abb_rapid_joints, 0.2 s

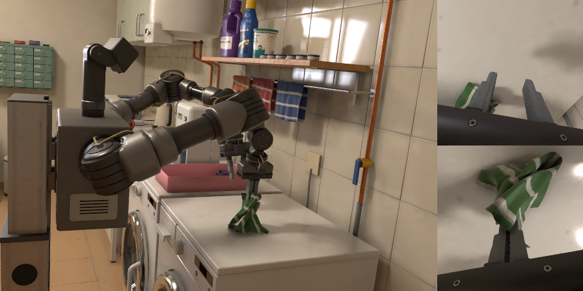R joints 114 -1 -112 75 -68 30 78, 568 2 955, 0 10 -99, -100 -1 0, 3. L joints 120 26 -117 93 -59 26 72, 590 169 984, 10 -24 -96, 99 3 10, 39. Torso joints 638. Base. Camera -50 -1242 1375, 36 92 -18, 93 -35 8
T_ROB_R: MoveAbsJ [114.2,-1.5,-111.6,74.8,-68.3,30.5,78.0], vmax, fine, tool0;
T_ROB_R: g_MoveTo 3.4;
T_ROB_L: MoveAbsJ [120.1,26.4,-116.8,92.8,-59.2,26.2,71.6], vmax, fine, tool0;
T_ROB_L: g_MoveTo 39.4;
Set_torso [637.6];
Set_base [0.0,0.0,0.0];

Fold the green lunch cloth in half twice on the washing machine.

T_ROB_R: MoveAbsJ [112.7,-3.1,-113.9,69.8,-67.5,31.4,74.8], vmax, fine, tool0;
T_ROB_R: g_MoveTo 0.1;
